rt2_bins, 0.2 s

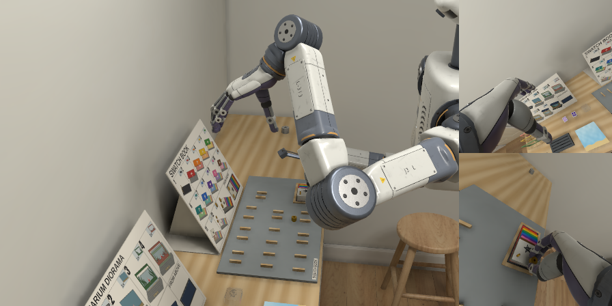R 404 -401 48, 1 0 -100, -13 -99 0, 9, tips 15 33 124, 23 58 125, 6 58 125, -10 43 56, -22 42 51. L 519 248 548, 0 0 -100, -100 0 0, 96, tips 15 12 123, 21 -106 124, 4 -106 125, -13 -107 122, -28 -104 102. Base. Camera 329 1364 1015, 18 -89 -42, -98 -19 -2

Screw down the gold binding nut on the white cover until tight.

0 128 128 128 129 129 77 255 128 128 128 128 128 128 128 128 128 128 128 128 128 128 128 128 128 128 128 128 128 0 128 128 128 128 128 128 128 128 128 128 128 128 128 128 128 128 128 128
